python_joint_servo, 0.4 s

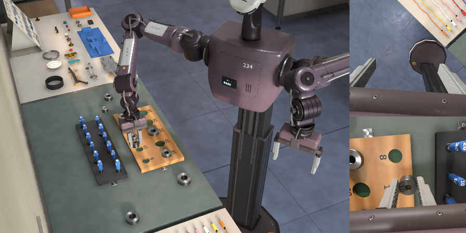R joints 67 97 -95 123 -57 -8 57, 311 -376 79, 9 12 -99, 82 -58 0, 31. L joints 162 47 -147 108 -84 41 129, 427 321 401, 0 0 -100, 0 -100 0, 110. Torso joints 878. Base. Camera 1445 519 1350, -67 -41 -62, -51 86 -1
right.servo_j([1.167, 1.693, -1.666, 2.145, -0.989, -0.145, 0.990])
right.gripper.move(0.031)
left.servo_j([2.824, 0.822, -2.558, 1.877, -1.468, 0.712, 2.257])
left.gripper.move(0.110)
torso.move(0.878)
base.move(0.000, 0.000, 0.000)

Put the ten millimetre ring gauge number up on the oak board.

right.servo_j([1.055, 1.768, -1.786, 2.129, -0.749, -0.154, 0.839])
right.gripper.move(0.000)
left.servo_j([2.820, 0.818, -2.558, 1.872, -1.465, 0.712, 2.256])
